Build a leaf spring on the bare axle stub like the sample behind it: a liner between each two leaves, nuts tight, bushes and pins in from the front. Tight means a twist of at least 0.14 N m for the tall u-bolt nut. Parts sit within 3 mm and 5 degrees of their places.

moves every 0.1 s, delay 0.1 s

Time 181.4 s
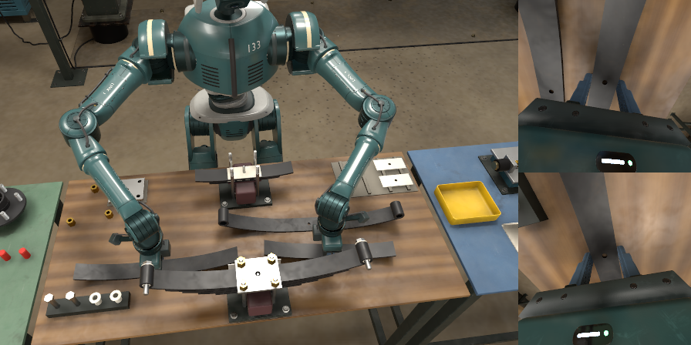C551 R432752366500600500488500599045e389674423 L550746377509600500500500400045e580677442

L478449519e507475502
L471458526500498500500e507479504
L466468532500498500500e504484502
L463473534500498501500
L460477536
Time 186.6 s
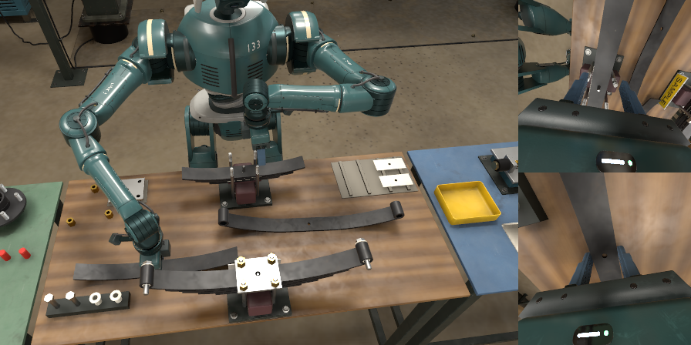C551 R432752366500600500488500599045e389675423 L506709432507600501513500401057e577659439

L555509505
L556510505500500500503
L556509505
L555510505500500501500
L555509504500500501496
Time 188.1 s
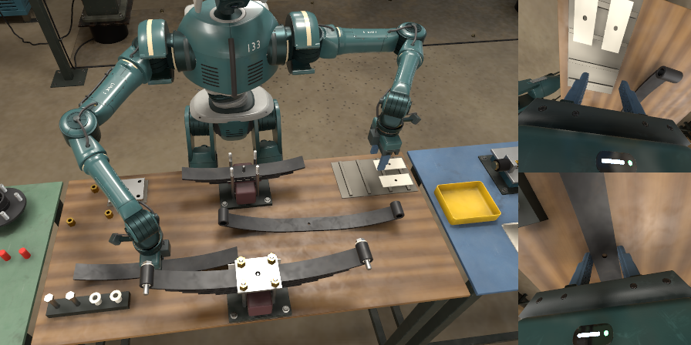C551 R432752366500600500488500599045e389675423 L594723439501600500512500401056e615665511

L542526504500500501500
L527528502
L513525501
L503516500
hold
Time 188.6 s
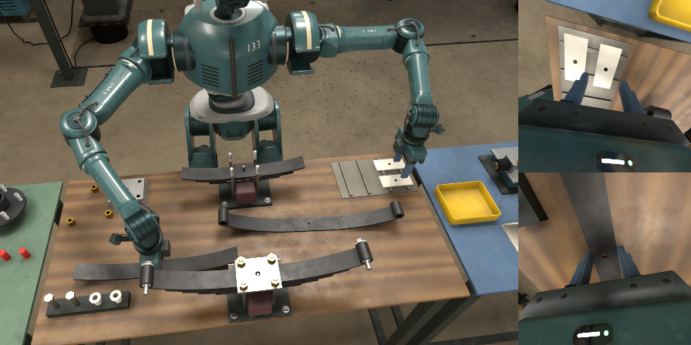C551 R432752366500600500488500599045e389675423 L612735441499600500512500401056e614665515

hold
hold
hold
L500510499
L500521498
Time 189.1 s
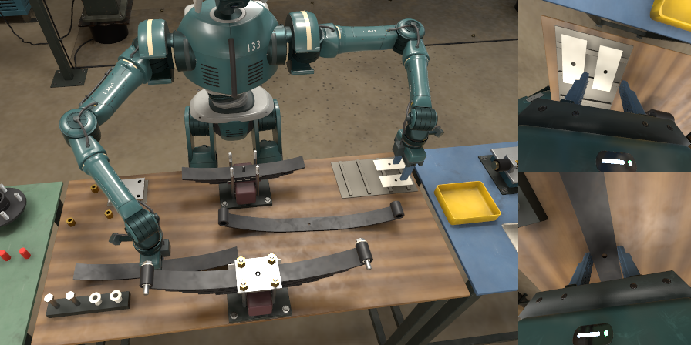C551 R432752366500600500488500599045e389675423 L613737441500600500512500401056e614665514

L500525499
L500522499
L500517500
L500511500
L500505500
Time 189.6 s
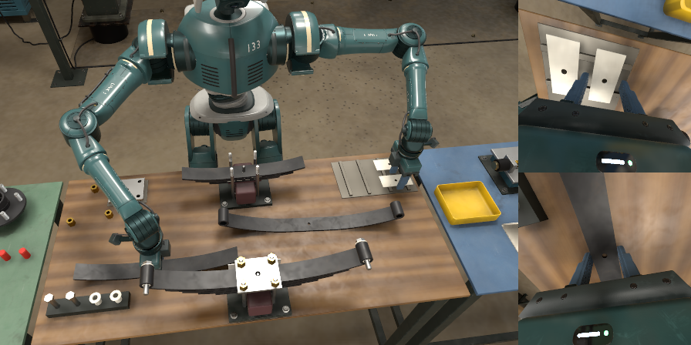C551 R432752366500600500488500599045e389675423 L613748440500600500512500401056e615666511

hold
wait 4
L500499500500500500460
L501499500500500500460
L501499500500500500460
L500500500500500500460
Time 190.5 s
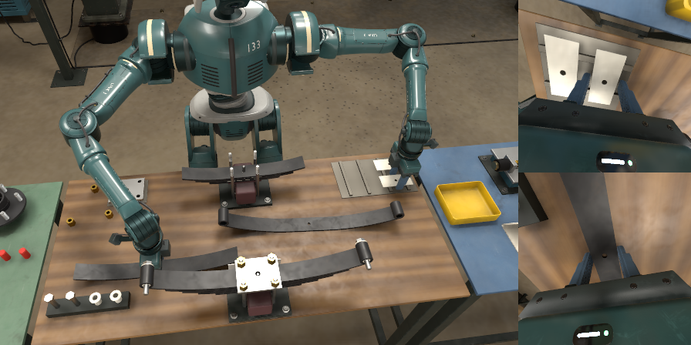C551 R432752366500600500488500599045e389675423 L613748440500600500512500401046e615667510

L500500500500500500490
L500500500500500500490
L500498500500500500490
L499486500
L497472500
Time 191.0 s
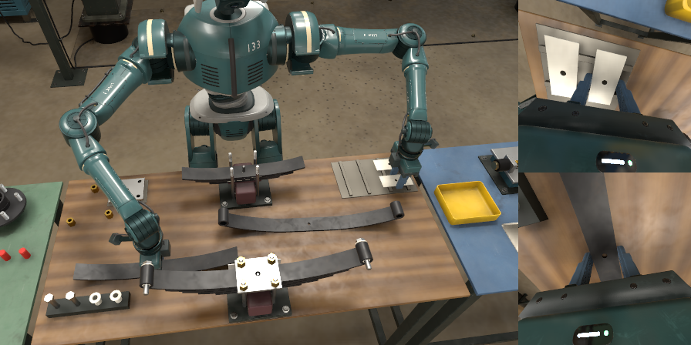C551 R432752366500600500488500599045e389675423 L613748440500600500512500401044e615667511

L489460499
L480454498
L467458497
L457467497
L449477496
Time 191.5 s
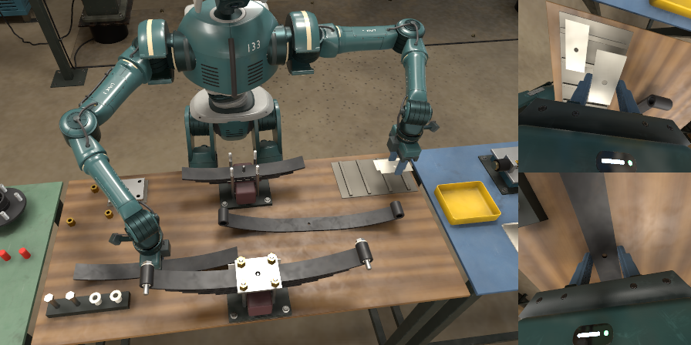C551 R432752366500600500488500599045e389675423 L605729440500600500512500401044e614665514

L445484496
L443487495
L444488496500500501500
L444489496e499503463
L444489496e495501456
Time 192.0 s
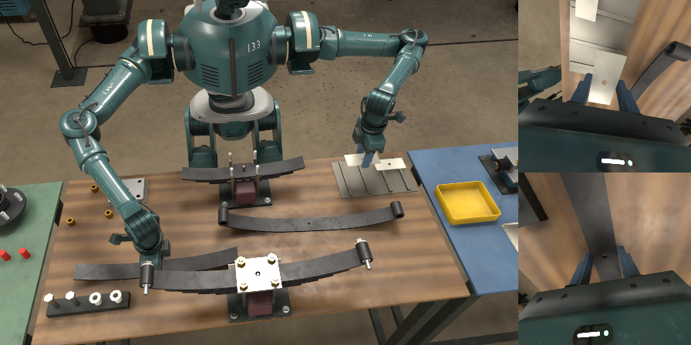C551 R432752366500600500488500599045e389674423 L576719438500600500512500401044e615667502

L444488496e492500452
L444489496e487501448
L444489495e483500445
L444489496
L445488496
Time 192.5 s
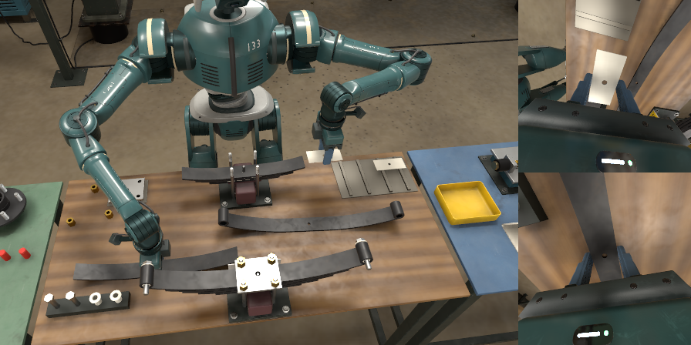C551 R432752366500600500488500599045e389674423 L547713435500600500512500401044e609667476

L445487495500499501500
L444489496
L444489496500500501500
L444488495
L445489495
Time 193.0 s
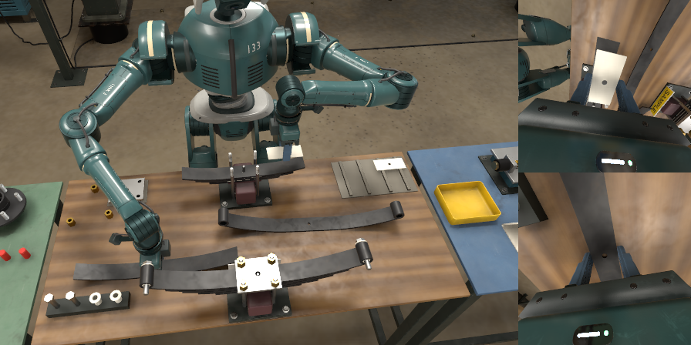C551 R432752366500600500488500599045e389675423 L517707433500600500513500401044e590664448

L446497496
L451506497
L467516498
Re500500501 L485521499e488507495
L497516499
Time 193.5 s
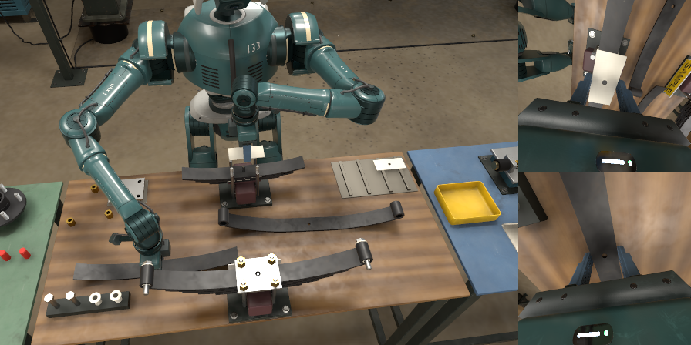C551 R432752366500600500488500599045e389675423 L491707431501600500512500401044e566663433

hold
L500501500
hold
hold
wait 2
L500508500
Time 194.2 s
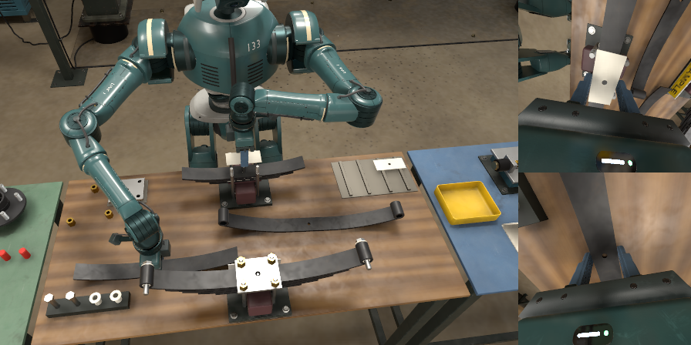C551 R432752366500600500488500599045e389675423 L491711431500600500512500401044e565664433

L500516500
L500519500
L499518500
L500515500
L500513500
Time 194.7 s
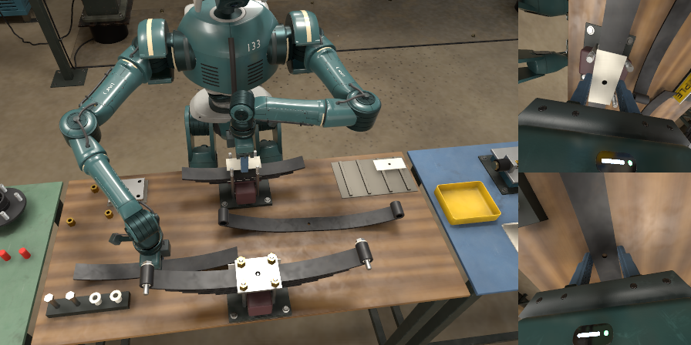C551 R432752366500600500488500599045e389675423 L490718431500600500512500401044e565668433

L500513500
L500514500
L500510500
L500504500
hold
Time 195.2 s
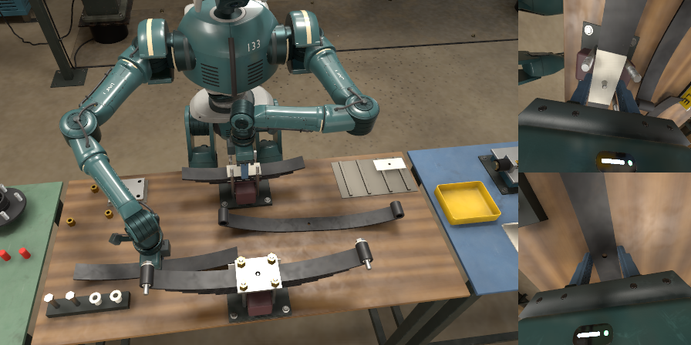C551 R432752366500600500488500599045e389675423 L491725431500600500512500401044e566672433

hold
L500500500500500500514
L500500500500500500513
hold
hold
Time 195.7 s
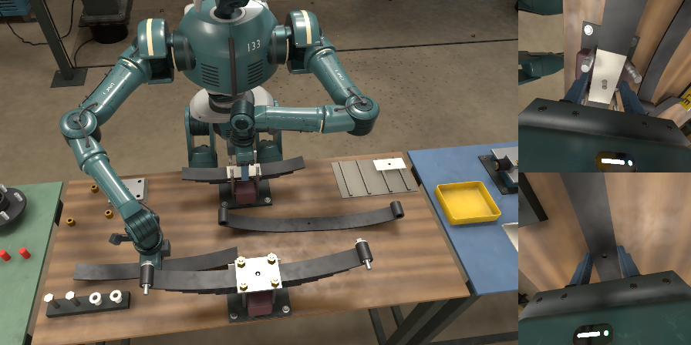C551 R432752366500600500488500599045e389675423 L491725431500600500512500401057e566672433

L500493500
L500480500
R500494500 L506467501
R501482501 L517460504
R504465504 L530465507
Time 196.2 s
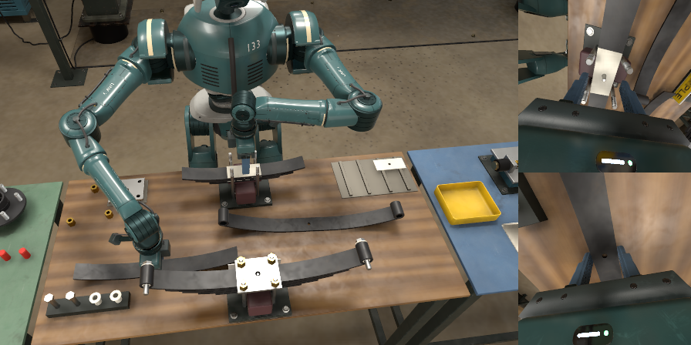C551 R432751366500600500488500599045e389675423 L492716431500600500512500401057e566668433

R509451508 L543481511
R514447516 L552497513
R521452523 L554507513
R526461530e495480503 L553512513
R530471535e499484501 L552513513
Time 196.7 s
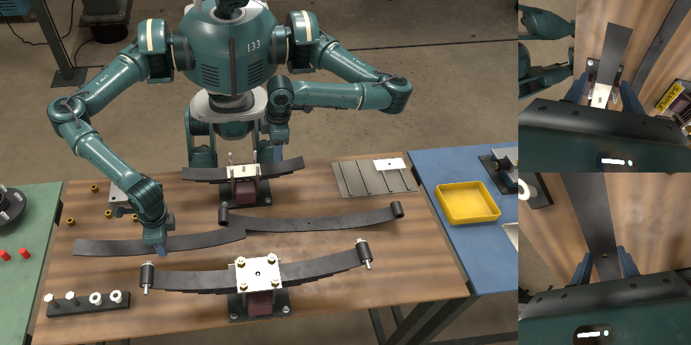C551 R439729374500600500489500599045e385666424 L516710437499600500512500401057e588665446

R532476538e503486499 L552513512500500499503
R534479539 L553513512
R534480540 L553513513500500500495
R534481540 L553513513
R534481540 L552513512
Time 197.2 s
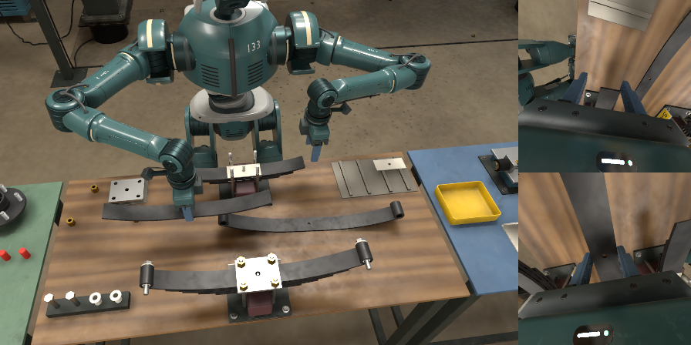C551 R456719393500600500489500599044e387659424 L544717443499600500512500401060e609668476

R534481538 L552513512500500499505
R534481539500499500500 L553512512
R534480539 L553512512
R534480539 L553513512
R533481539e531485494 L553513512
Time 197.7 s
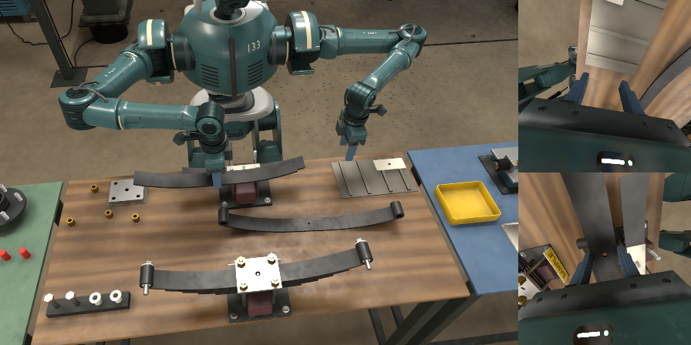C551 R474710414499600500489500599045e398654419 L572724449499600500512500401055e615665509

R532486539e533486495 L553513512
R531495537e535492495 L553512512500500499500e492496530
R525506529e529498496 L552512512
R514516516 L551512511
R505515505 L543514510
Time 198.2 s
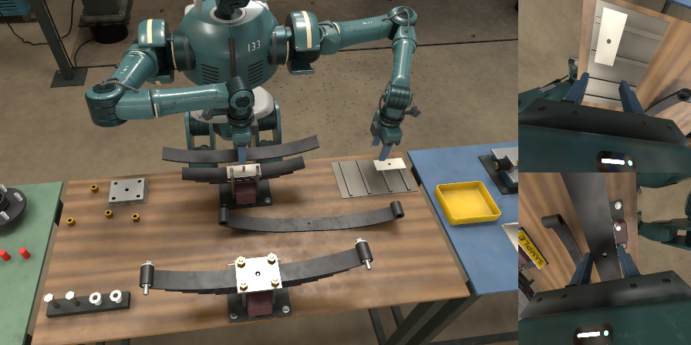C551 R489708431500600500489500599045e415649416 L600731456499600500512500401055e611662528

R500507500 L529516507
L515513504
L506507502
hold
hold
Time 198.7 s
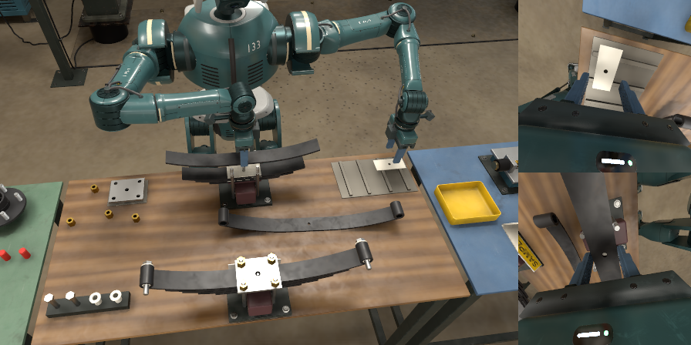C551 R490712432500600500488500599045e417651416 L611737458500600500512500401055e610661531

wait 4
L499499500
hold
hold
hold
R499505501 L500510499
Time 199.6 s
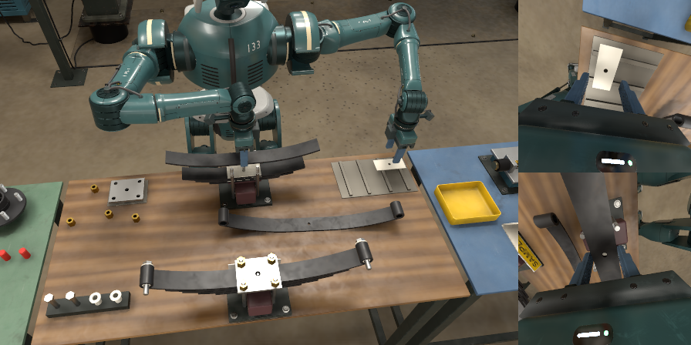C551 R490712432500600500488500599045e417651416 L611736458500600500512500401055e610661531

R499513500 L501520499
R499517500 L501525499
R500515500 L501522500
R500512501 L500516500
R500510500 L500510500500500500500
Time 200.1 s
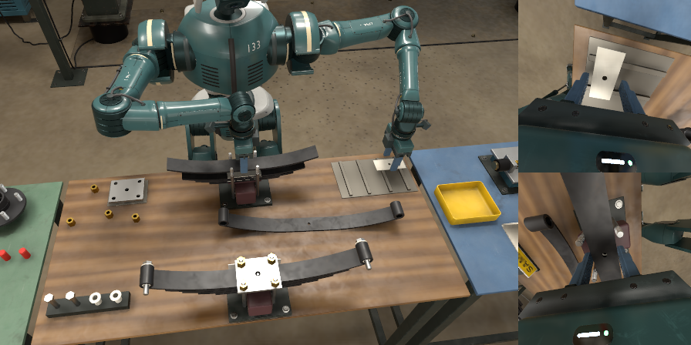C551 R489720432500600500488500599045e417655415 L611746458500600500512500401055e612661527

R499511500 L500505500
R499513500
R499508501
hold
hold
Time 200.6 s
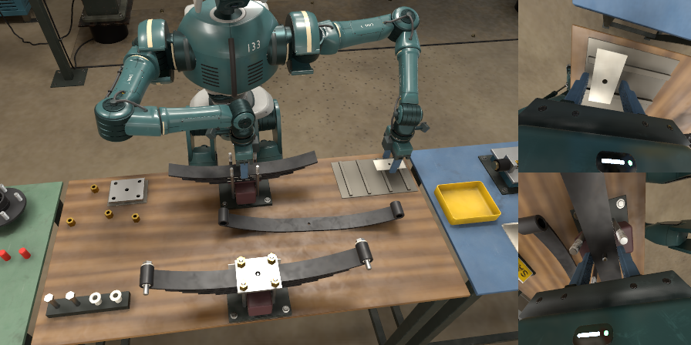C551 R489725432500600500488500599045e417658415 L611748458500600500512500401055e612662526

R500497500500500500500
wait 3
R500498500500500500514
R500498500500500500512 L500500501500500500460
R499489500 L501500501500500500460
R498476500 L500498501500500500460
R494460496 L500487500500500500460
